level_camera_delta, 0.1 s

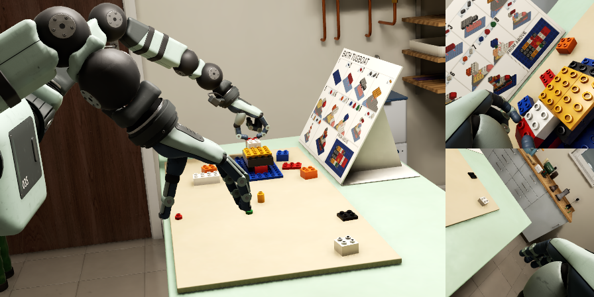R -48 277 736, 0 100 0, 97 0 23, 81, tips 13 -10 103, 18 89 104, 3 89 105, -11 90 102. L 44 416 1559, 1 100 -5, -100 1 -7, 12, tips 14 -22 90, 15 -55 90, 5 -38 53, -9 -36 47. Base. Camera 490, -2 27 96, 100 8 0

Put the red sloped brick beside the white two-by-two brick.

R501499501 L498491499500500501501t500501499i500500501m500500501r500500500 B500500500
